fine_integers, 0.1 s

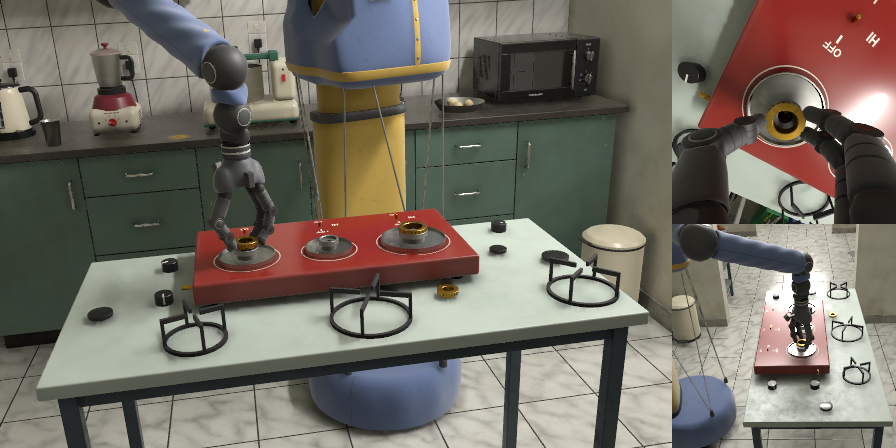R 612 -622 109, 0 0 -100, -30 95 0, 44, tips 0 -34 176, 15 34 178, -15 33 178. Base. Camera 1953 -950 632, -87 35 -34, 39 92 -5
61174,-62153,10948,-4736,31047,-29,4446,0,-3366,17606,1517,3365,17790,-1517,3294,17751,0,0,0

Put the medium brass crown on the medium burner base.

61167,-62178,10747,-4734,31045,-26,2968,0,-2223,17307,1517,2370,17499,-1517,2403,17566,0,3,3
